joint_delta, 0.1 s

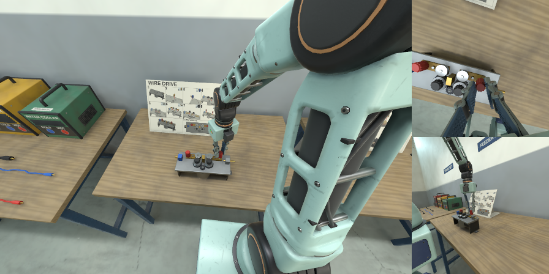R joints -14 14 6 126 -2 40 -11, 380 118 146, 0 0 -100, 52 -85 0, 22. Torso joints 380. Base. Camera -3 143 693, 64 6 -76, 10 -100 0

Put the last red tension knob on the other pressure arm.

R500504499501499494500478 B500500500
